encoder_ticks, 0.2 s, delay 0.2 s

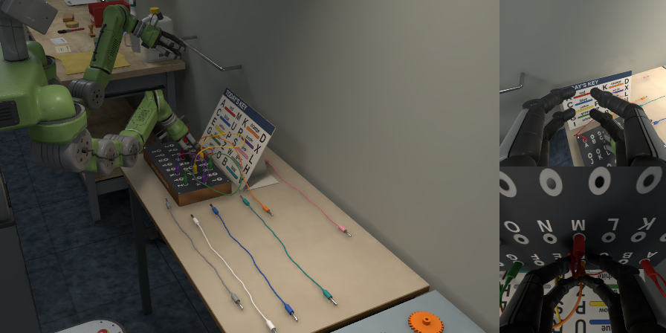R joints -50 55 1 48 7 -101 -11, 593 267 79, 52 0 -86, -1 100 -1, 13, tips 18 -14 146, 18 15 147, -18 5 146, -18 -12 146. L joints 40 22 82 37 92 -121 97, 614 403 418, 80 -32 -51, -37 -93 0, 21, tips 18 18 147, 18 -18 147, -18 -18 147, -18 19 146. Torso joints 631. Base. Camera -63 -1489 1051, 40 78 -49, 89 -45 1
1474,2676,2056,2594,2131,903,1928,13,18,-14,146,18,15,147,-18,5,146,-18,-12,146,2507,2293,2982,2466,3091,667,3152,21,18,18,147,18,-18,147,-18,-18,147,-18,19,146,631,0,0,2048

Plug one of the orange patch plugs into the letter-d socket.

1477,2676,2056,2590,2140,900,1925,13,18,-14,146,18,15,147,-18,-3,143,-18,-3,143,2506,2297,2979,2464,3090,668,3152,20,18,18,147,18,-18,147,-18,-18,147,-18,19,147,631,0,0,2048
